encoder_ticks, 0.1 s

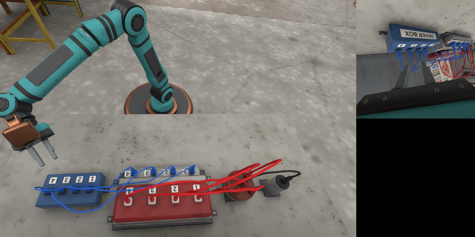R joints 70 14 97 67 76 -107, 506 -622 131, 87 24 -43, -26 97 0, 30. Base. Camera 892 -355 720, -50 32 -81, 44 89 8
2839,2207,3152,2815,2918,830,30,0,0,2048

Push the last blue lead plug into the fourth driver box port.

2819,2099,3246,2805,2829,890,30,0,0,2048
